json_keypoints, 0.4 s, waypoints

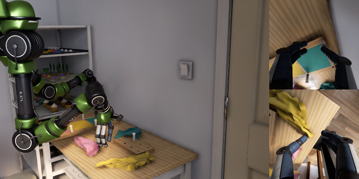R 339 -365 924, 0 0 -100, -84 -54 0, 38, tips 0 -28 145, 12 27 146, -12 27 147. L 697 337 869, 0 0 -100, 86 -50 0, 37, tips 0 27 146, 12 -26 147, -12 -26 146. Base. Camera -204 -1303 1383, 59 78 -21, 80 -60 -3
{"right": {"points": [339.4, -364.9, 1044.0, 363.3, -349.3, 923.8, 314.4, -380.7, 924.1], "thumb": [0.0, -28.0, 145.4], "index": [11.5, 27.3, 146.2], "middle": [-11.5, 27.2, 146.5]}, "left": {"points": [696.5, 337.2, 988.6, 721.2, 322.7, 868.7, 672.3, 351.3, 868.6], "thumb": [0.0, 27.3, 145.6], "index": [11.5, -26.5, 146.5], "middle": [-11.5, -26.4, 146.4]}, "base": [0.0, 0.0, 0.000]}

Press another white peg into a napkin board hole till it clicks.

{"right": {"points": [339.5, -364.9, 1043.9, 363.3, -349.1, 923.8, 314.6, -380.8, 924.1], "thumb": [0.0, -27.9, 145.4], "index": [11.5, 27.2, 146.2], "middle": [-11.5, 26.5, 146.6]}, "left": {"points": [695.7, 338.0, 986.5, 719.7, 323.7, 866.4, 671.3, 352.1, 866.5], "thumb": [0.0, 27.1, 145.6], "index": [11.5, -26.9, 146.8], "middle": [-11.5, -26.1, 146.4]}}
